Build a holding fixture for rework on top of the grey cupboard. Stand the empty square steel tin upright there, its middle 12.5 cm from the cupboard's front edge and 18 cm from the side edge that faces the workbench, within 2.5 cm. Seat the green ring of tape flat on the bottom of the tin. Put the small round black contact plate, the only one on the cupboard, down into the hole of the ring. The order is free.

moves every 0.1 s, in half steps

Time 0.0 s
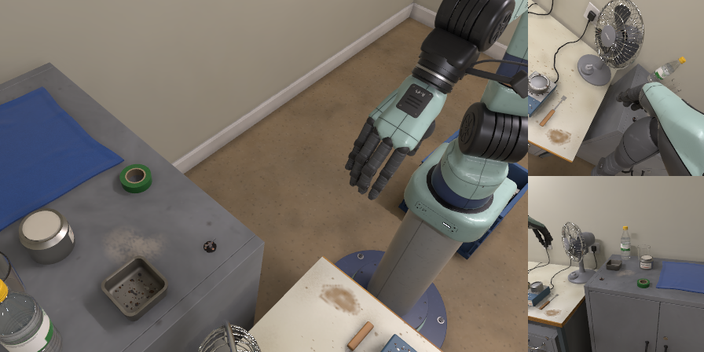C550 R559629364500600500432500426096t515488623i521606624m504606625r487607622l472604602e643576454

hold
R489504497
R470512492
R444524484
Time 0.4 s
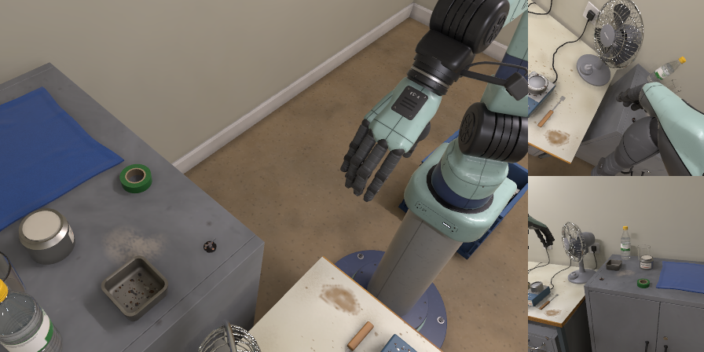C550 R558629364500600500432500426096t515488623i521606624m504606625r487607622l472604602e643575452

R420534478
R400542473
R389546470
R384548469
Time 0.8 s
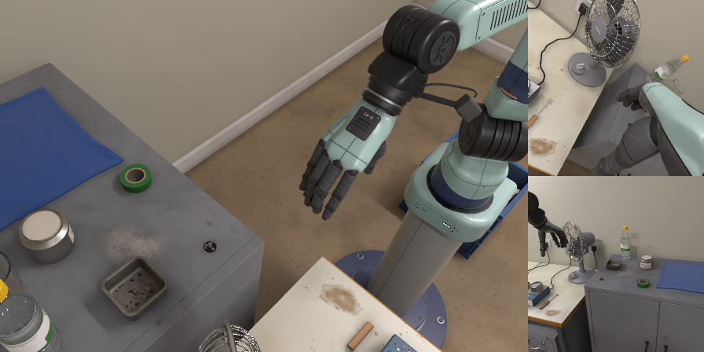C550 R541637358501600500432501426096t515488623i521606624m504606625r487607622l472604602e639572432

R381548468
R379550469
R379550469498498501500
R379552469
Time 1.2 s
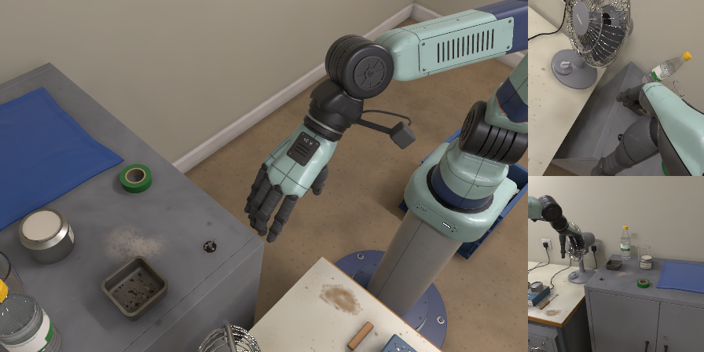C550 R521645353500600501433501426096t515488623i521606624m504606625r487607622l472604602e629576402

R381552468
R381552468
R381552468
R381550468e389570442
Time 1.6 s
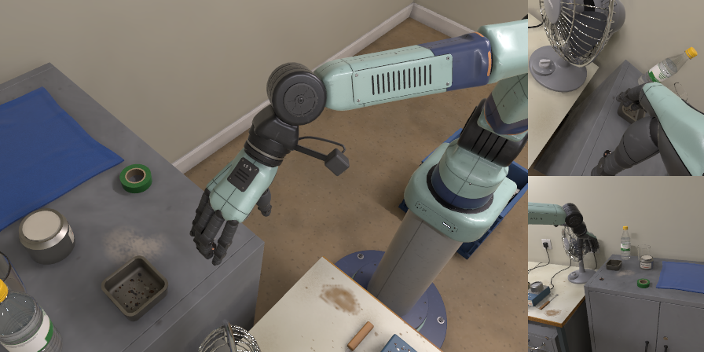C550 R503652348500600500433501426096t515488623i521606624m504606625r487607622l472604602e611585388

R381550468e390576451
R383550467e389584461
R383550467
R385548466
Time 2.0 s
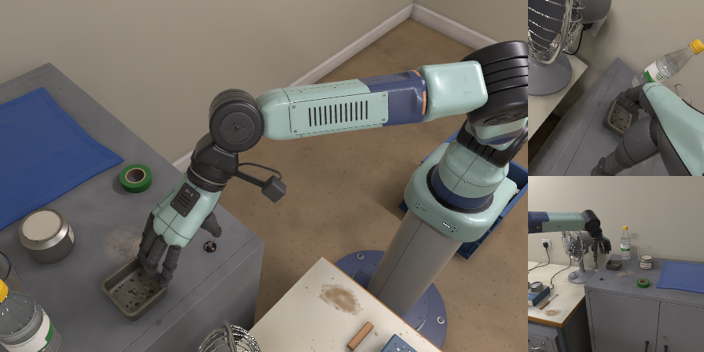C550 R483661342500600500433501426096t515488623i521606624m504606625r487607622l472604602e593599380

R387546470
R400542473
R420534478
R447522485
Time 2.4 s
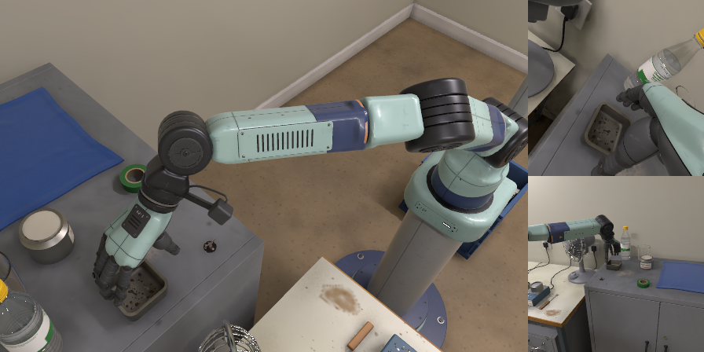C550 R466668337500600500433501426096t515488623i521606624m504606625r487607622l472604602e575615380

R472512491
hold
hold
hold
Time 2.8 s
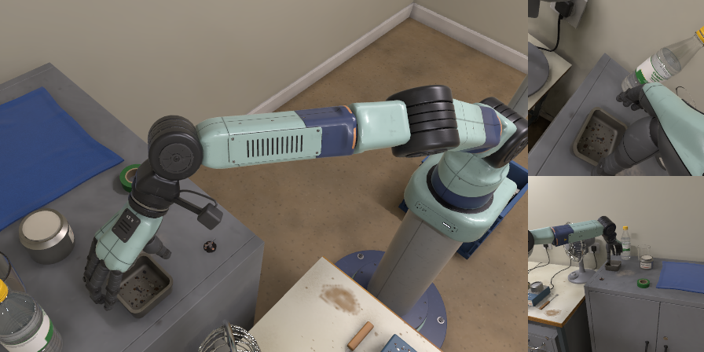C550 R462669336500600500433500426096t515488623i521606624m504606625r487607622l472604602e571619381

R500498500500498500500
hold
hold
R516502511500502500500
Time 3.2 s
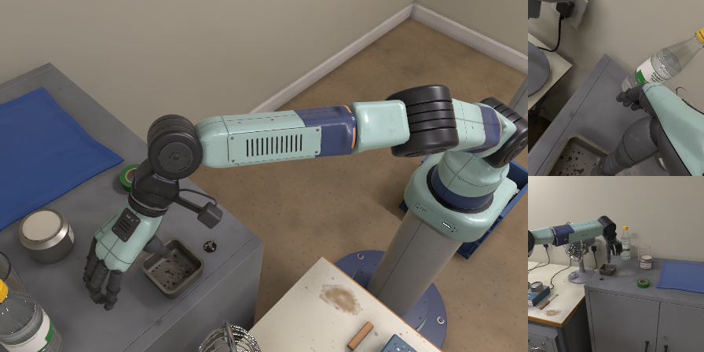C550 R462669336500600500434500425096t515488623i521606624m504606625r487607622l472604602e571619381

R533504525
R554506540500504500500
R563512547e568432492
R553528538
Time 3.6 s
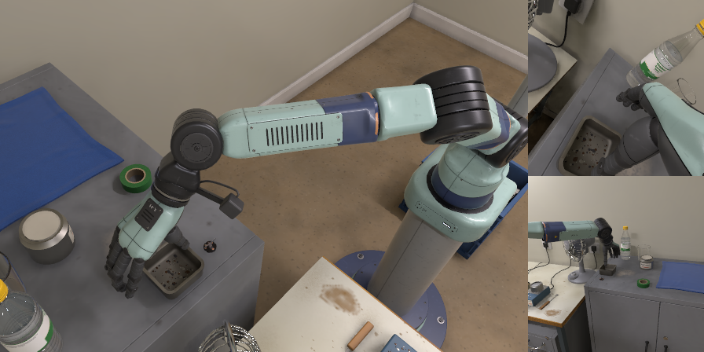C550 R469670342500600500432500426096t515488623i521606624m504606625r487607622l472604602e579610380

R533544525
R514556512
R507556503
R501540502
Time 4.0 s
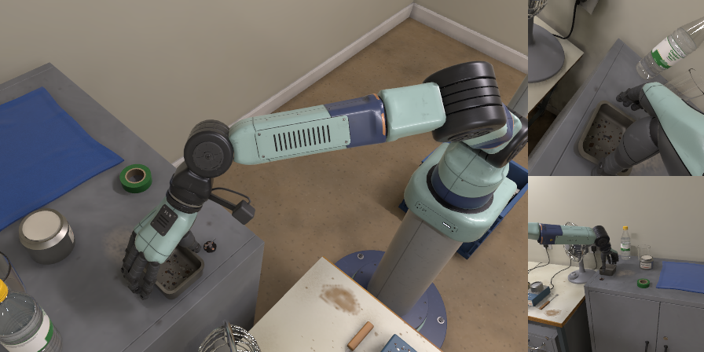C550 R474679345500600500432500426096t515488623i521606624m504606625r487607622l472604602e582607379

hold
hold
hold
hold
Ri500489501m500488500r500488500l500491504
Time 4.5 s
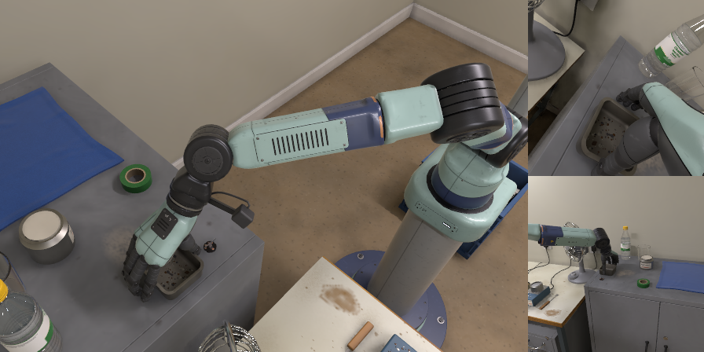C550 R473681345500600500432500426096t515488623i521606624m504606625r487607622l472604602e582608379

hold
Ri500487500m500488500r500489500l500493503
Rt500502501i500501500m500501500l500497502
Rt500506502i500502501m500502500
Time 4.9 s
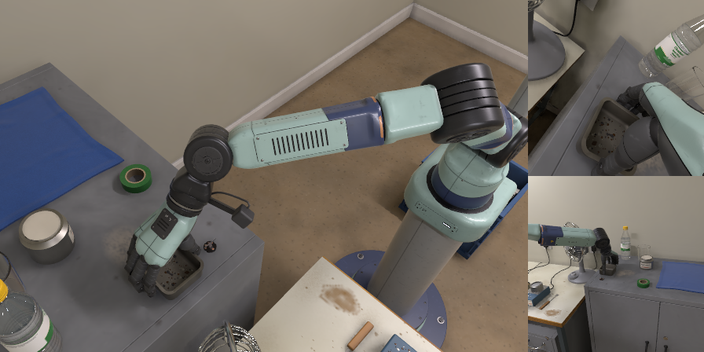C550 R473681345500600500432500426091t515489623i521594626m504595625r488593622l472595607e582608379

Rt500508502i500501501
Rt500509502i500495500m500497500r500497500l501497501
hold
Rt500504501i500497500m500497500r500497500l500498501
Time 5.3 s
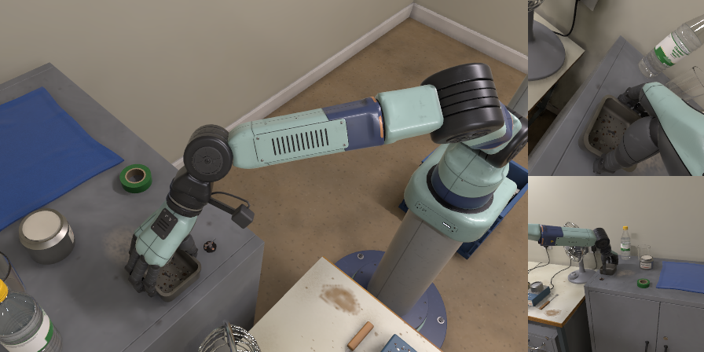C550 R473681345500600500432500426081t515497625i521592626m504593625r488591622l473592608e582608379

Rt500506501i500496500m500497500r500499500l500498501
R500490500t500507501i500495500m500497500
R500470500t500508501m500497500
R494454517t500509501i500494500m500497500r500498500l500498500
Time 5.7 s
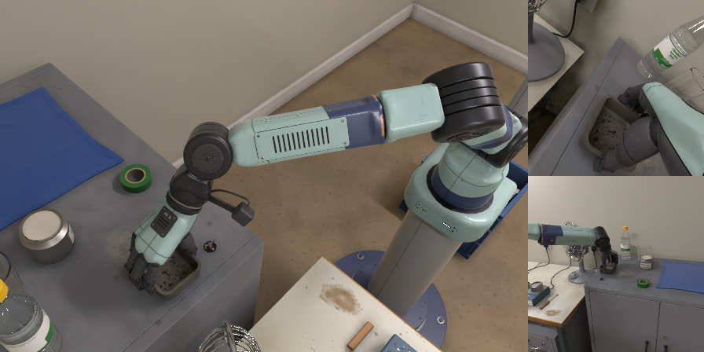C550 R473678345500600500432500426078t516499626i521591626m504591625r488591622l472590609e582608379

R480450549t499510501i500493500m500496500
R465460581t499511501i500492500l500499500
R456476605t499512501r500498500l500498501e464504545
R454492611
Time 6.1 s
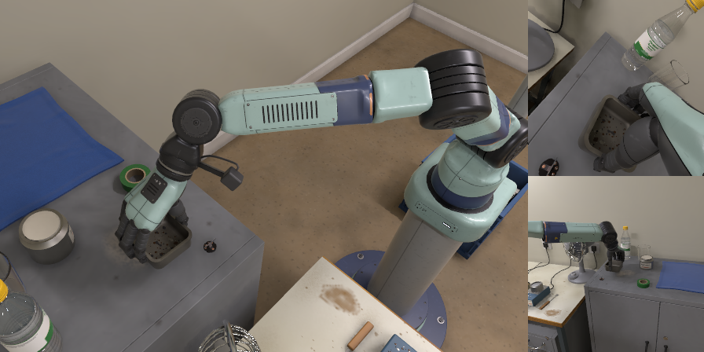C550 R468672358500600500432500426076t515499625i521590625m504591626r487590622l472589609e579607385

R457504604
R466514583r500497500l501500500
R477528555
R488538530
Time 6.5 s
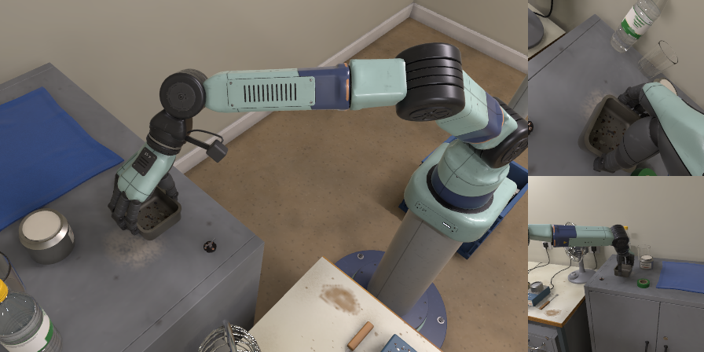C550 R462675371500600500432500426076t516499625i521590625m504591626r487590622l473590609e573609391

R494544513
R499538505
hold
R500510500
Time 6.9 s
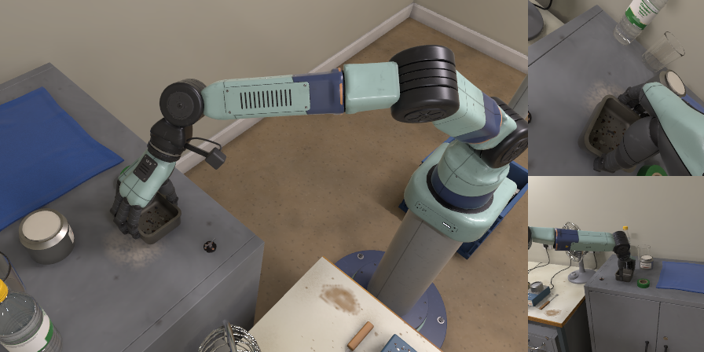C550 R462680372500600500432500426076t516499625i521590625m504591626r487590622l473590609e571610392

hold
hold
hold
Rt499509501i500494501r500498500l499500500
Rt500503500i500498500m500499500r500499500
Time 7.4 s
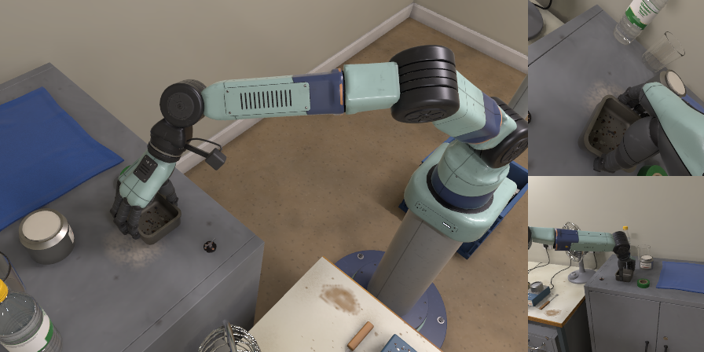C550 R462681372500600500432500426077t516499625i521590625m504591626r487590622l473590609e571610392

Rt500499500i500501500m500501500r500501500l500501500
Rt500497500i500503500m500504500r500504500l501503499
Rt500496500i500505500m500506500r500506500l501504498
Rt500492498i500512499m500512500r500513500l500508496
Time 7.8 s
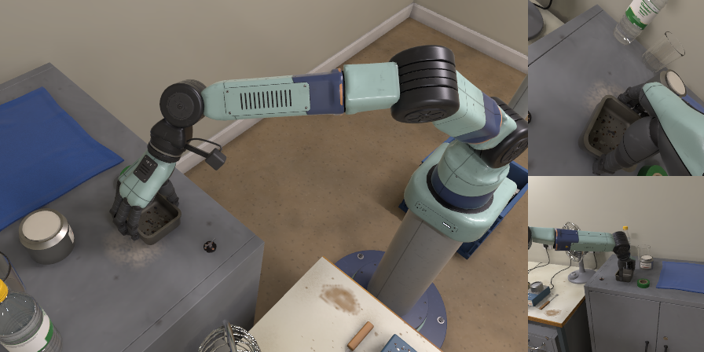C550 R462681372500600500432500426082t515496625i521593626m504593626r487593622l473592608e571610392

Rt500492498r500511500
Rl499507497
Rt500499500l499506497
Rt500502501l499507497
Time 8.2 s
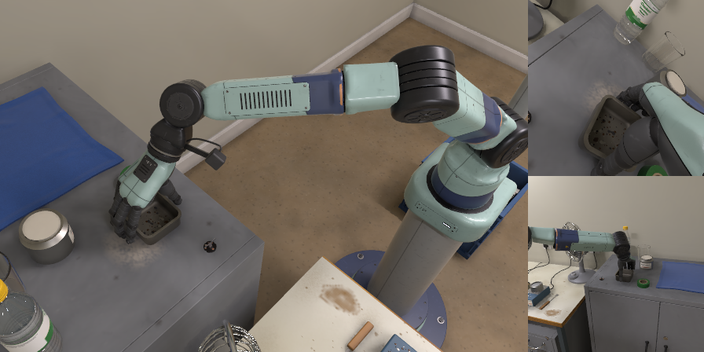C550 R462681372500600500432500426096t515487623i521604624m504604626r487605622l473598606e571610392

R500498500
R500486500
R500470500
R499452503l499502499
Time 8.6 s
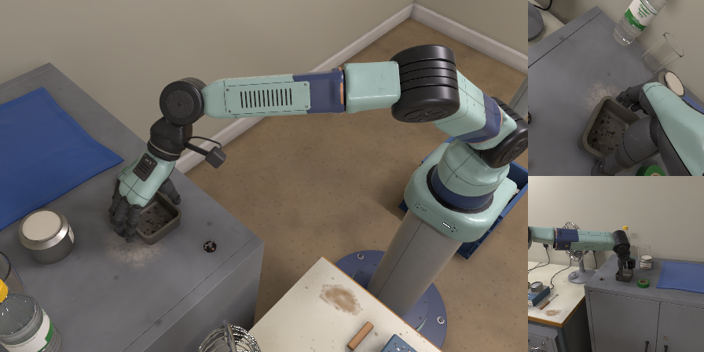C550 R462679372500600500432500426096t515490624i521604624m504604626r487605622l473601604e571610392

R497442507
R494446513
R491454517e497500507
R494472513e498502504
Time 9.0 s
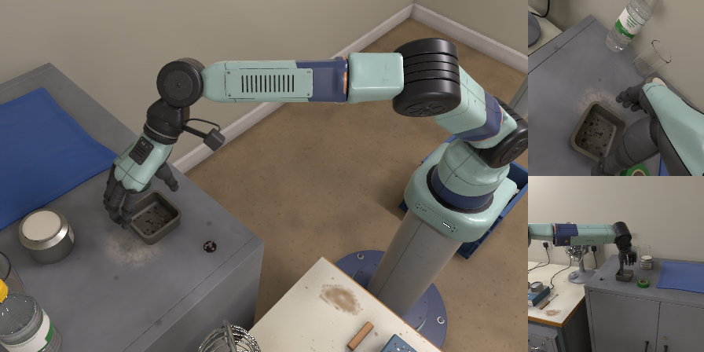C550 R461670374500600500432500426096t515490624i521604624m504604626r487605622l472603603e572609394

R495486508
hold
hold
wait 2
Ri499500500m500494500r500499500
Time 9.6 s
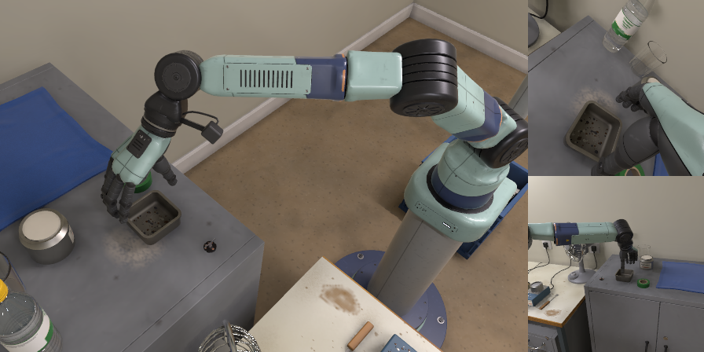C550 R460668375500600500432500426096t515490624i521604624m504604626r487605622l472603603e571609394

Rt500499500i497501500m500471494r500480500l501492504
Ri496501499m501447473r501449486l503464505
Rt500498499i496501499m502452456r502442460l507440485
Rm502474462r503461448l506449459
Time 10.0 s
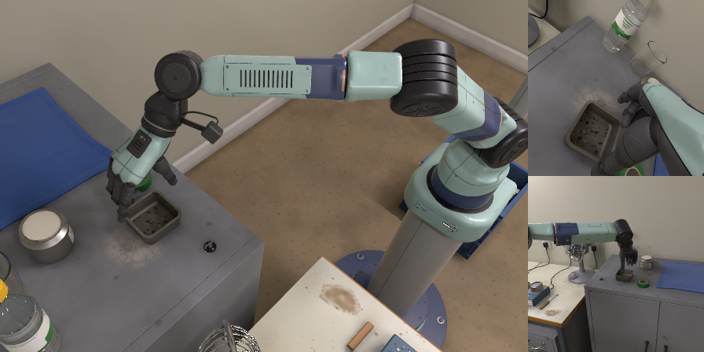C550 R460668375500600500432500426074t515489623i517605624m505551599r488553605l475562607e571609394

Ri498501500m501492480r502487462l504476456
Rm500498493l500497475
Rm500499494r500500495l500500492
hold
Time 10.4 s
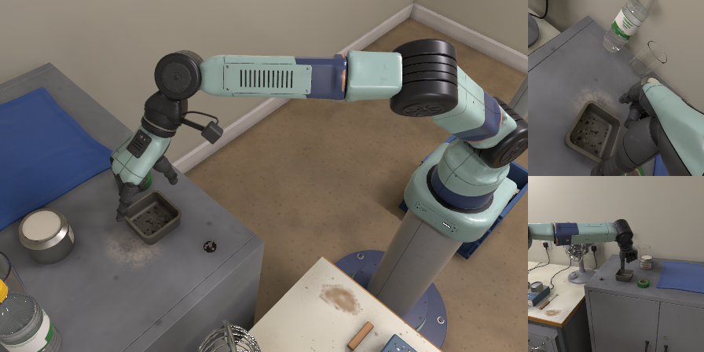C550 R460668375500600500432500426072t515488623i515606624m506544578r490540568l479539564e571609394

Rl501500498
hold
Rl500500498
hold
Rl500500499
Rl500501499
R500500500500502500500t500504502i500498501
R497500511500512500500t500518502i500489502
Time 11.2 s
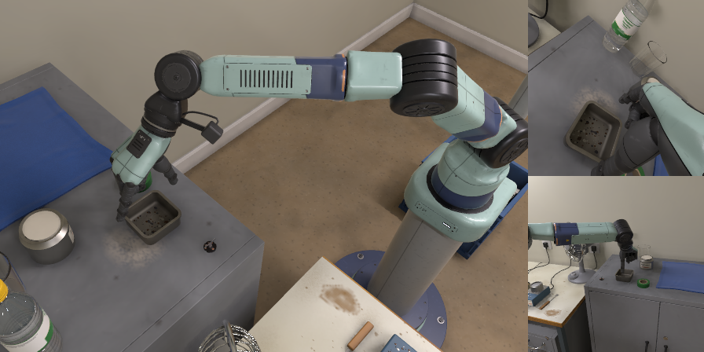C550 R460668375500600500432500427071t515488623i515605624m506543574r490540566l479539560e571609394

R494500525500526500500i500489502
R490500538500538500500i500487500
R489500544500544500500t500510500i500489500
R490502546500546500500t500512500i500490500
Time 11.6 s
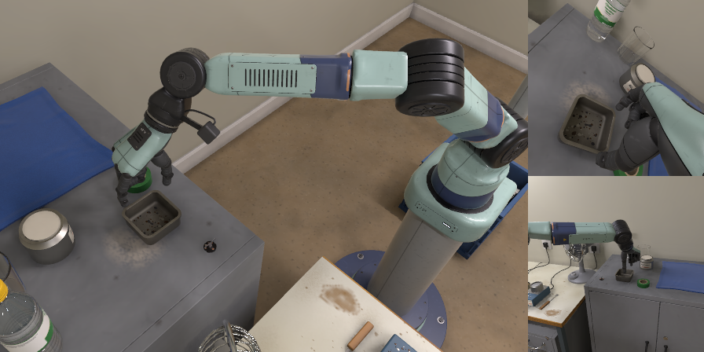C550 R459668380500600500420500440044t515507625i515588625m506543574r490540566l478539560e573608392

R488504547501546502500t500512500i500488500
R488506547501546502500t500510500i500489500
R488508547501546502500t500509500i500488500
R489512548500546500500t500499499i500497499
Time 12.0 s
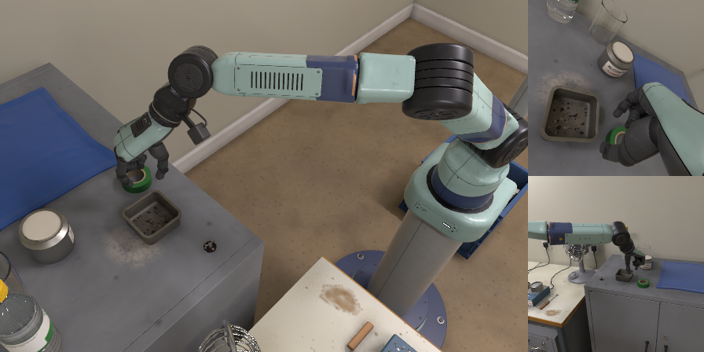C550 R457669387500600500408500460025t515519625i515576626m506543574r490540566l478539560e575607389

R488514547500546500500t500511497i501486497m500500498r500501498l500500498e501522469
R488516547502546499500t500501500i500498500m500500501r500501500l501500500
R487516545502544499500t501514497i501487497m500500499r500500499l501500499
R491512536502534499500t500497501i499503501m500501500
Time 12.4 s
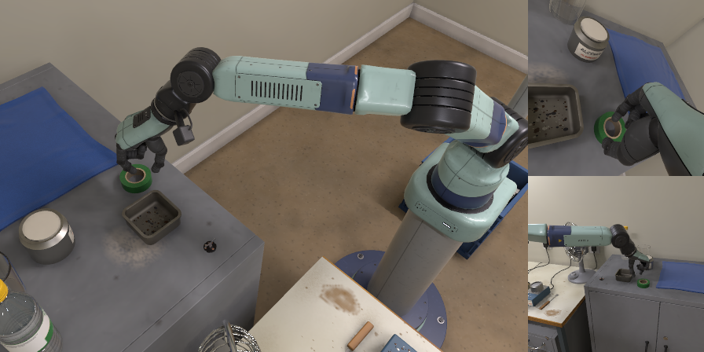C550 R455672396500600500401500489013t515527623i516566624m506543574r490540565l479539559e575611384

R494506522500520500500t500505499i500495499
Rt499495502i499506502m500500501r500500501l500500501
R500502500
Rm500500501
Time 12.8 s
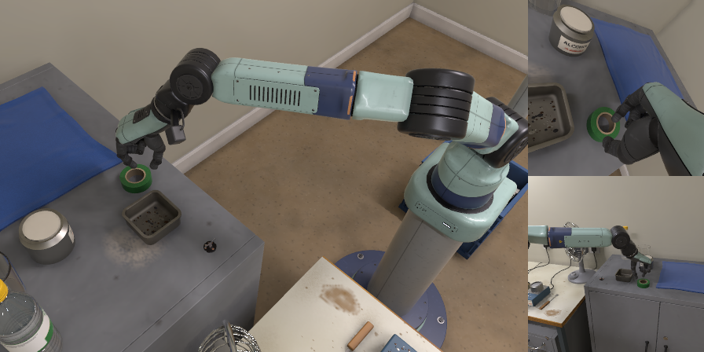C550 R454672398500600500400500498014t515526624i515568625m506543574r490540566l479539559e575612383

hold
R500500500
R500500500
R503512501
R505530501
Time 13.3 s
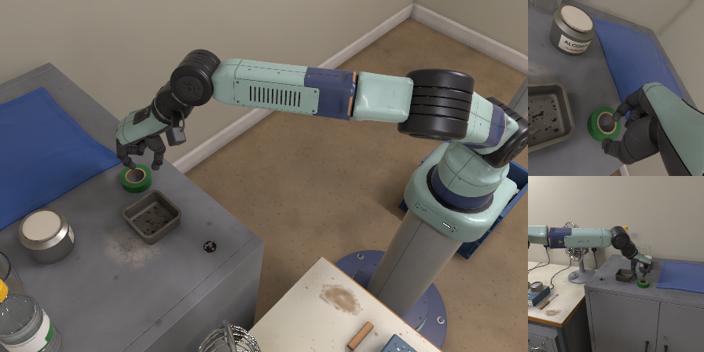C550 R454673398500600500400500498016t515525625i515569626m506544574r490540566l479539560e575612383

R505546501
R505552501
R501540502
R501524502
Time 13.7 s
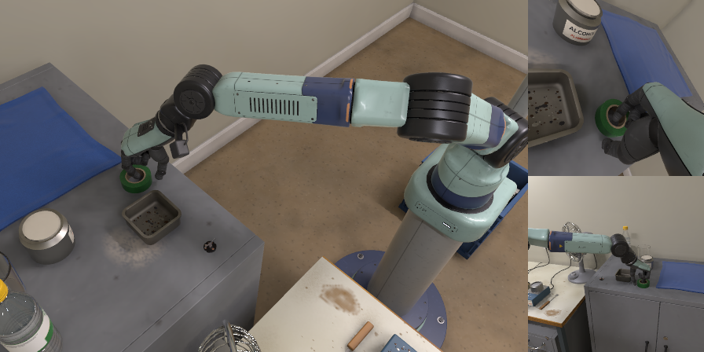C550 R455681398500600500400500498016t515525625i515569626m506544574r490540566l479539560e574613382

hold
hold
hold
Rt500505500i500497500
Rt500507500i500494500
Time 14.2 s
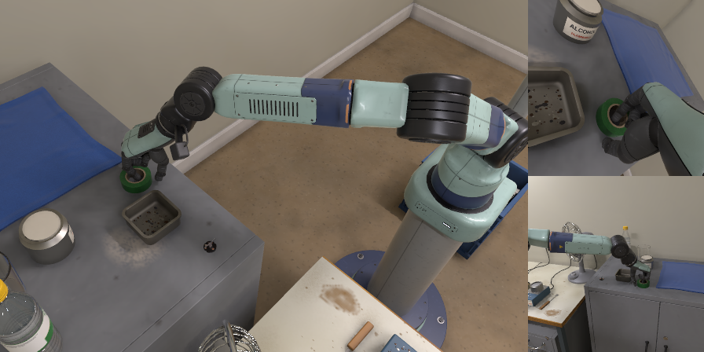C550 R455682399500600500400500498013t515527625i515567626m506544574r490540566l479539560e574614382

Rt500507500
Rt500506500i500494500
Rt500505500i500494500
Rt500505500i501494500
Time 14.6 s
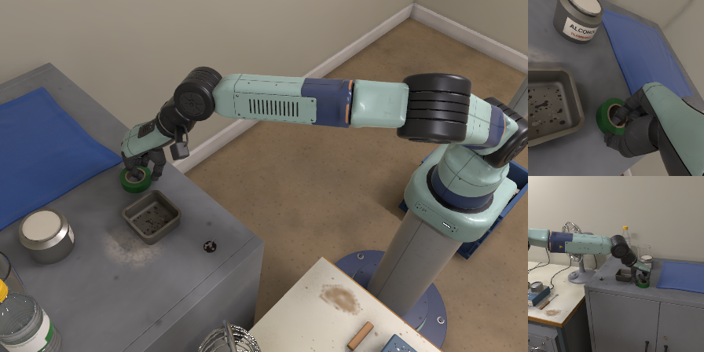C550 R455682399500600500400500498003t515535625i515560626m506544574r490540566l479539560e574614382

Rt500506500i501494500
Rt501504498i501495498
Rt501508497i501491497m500500498r500500498l500500498
Rt501513495i502488495m500500497r500500497
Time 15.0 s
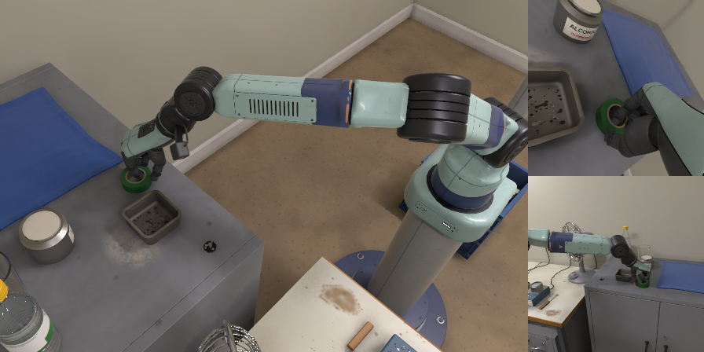C550 R455682399500600500400500498001t515535625i516559626m506544573r490540565l479539558e574614382

Rm500500497r500500497l501500497
R500486500i502488496m500500497r500500497
R500466500m500500497r500500497l501501498
R502440492m500500497r500500497l500500498
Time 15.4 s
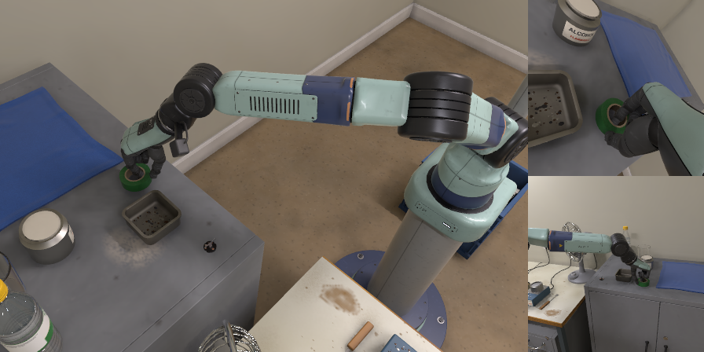C550 R455679398500600500400500498000t515536624i516559626m506544569r490540561l479540556e575613382

R508424482e518484494
R522432454m500500497r500500497l500500498
R535456426
R547482402t502512496m500500497r500501498l500501498
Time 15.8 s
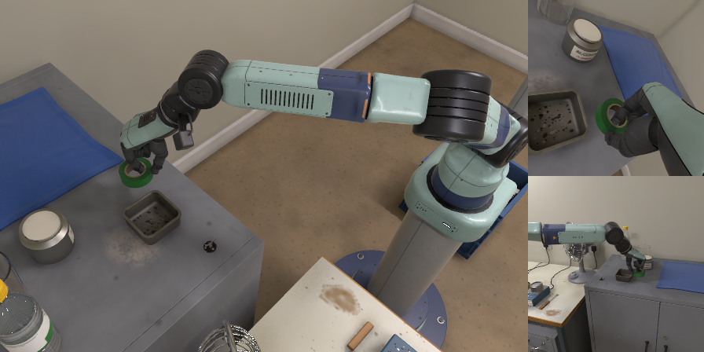C550 R459668390500600500400500498000t515536624i516559626m506544566r490540558l479540553e579610380

R550498396
R544502406m500500497r499501499l500501498e551500449
R536502423
R523502449m500501498r500501499l500501499
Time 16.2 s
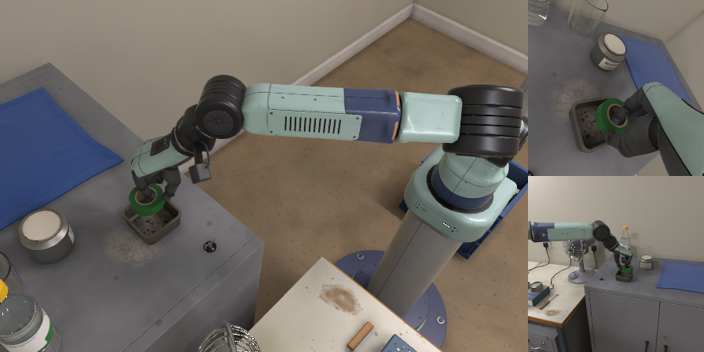C550 R466669375500600500400500498000t515536624i516559626m507544563r490541557l478541551e588609372

R512502474
hold
Rr499501499
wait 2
R498520501
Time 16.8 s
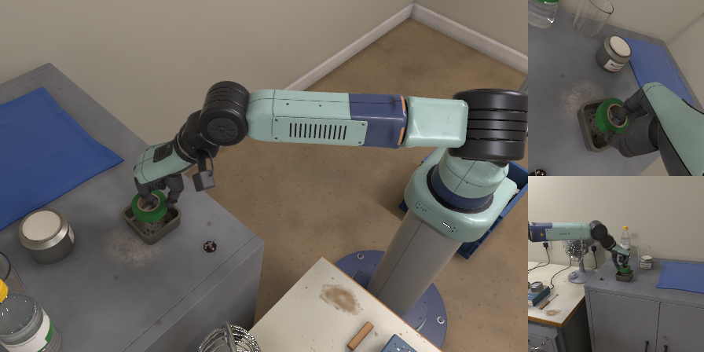C550 R467669373500600500400500498001t515536624i516559626m507545562r490542556l478542551e590609370

R496538500
R494552501
R491552501
R492544502
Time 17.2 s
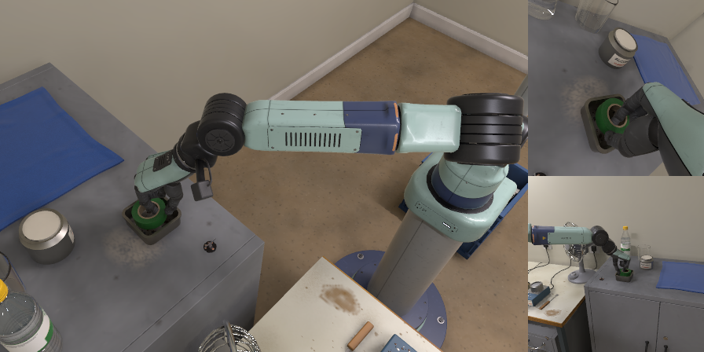C550 R466676373500600500400500498001t515536624i516559626m507545562r489542556l478542551e588611369

R496536500
R498522501
R500512500
hold
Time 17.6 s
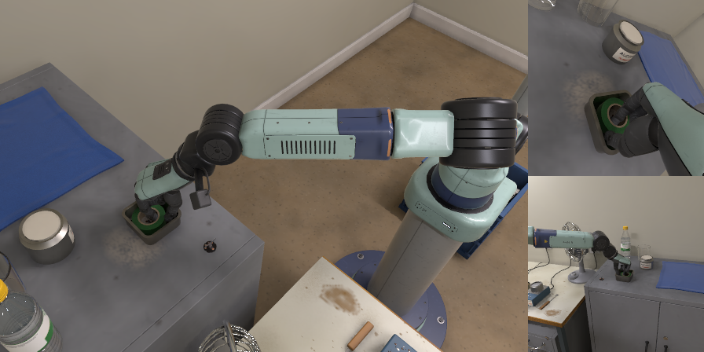C550 R466681374500600500400500498001t515536624i516559626m507545562r489542556l478542551e587613369

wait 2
Rt501509498i501490497
Rt500503499i500497499
Rt500499500i500501500
Rt500497500i500503500
Ri500503500
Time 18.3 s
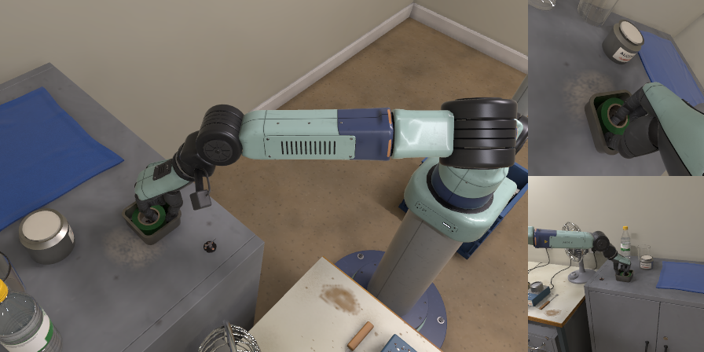C550 R466681373500600500400500498005t515533625i516561626m507545562r489542556l478542551e587613369

hold
Rt500499500m500500502r500499502l500499501
Rr500498502
R500496500r500499502l500500501
R500480500m500500502r500500502l501500501
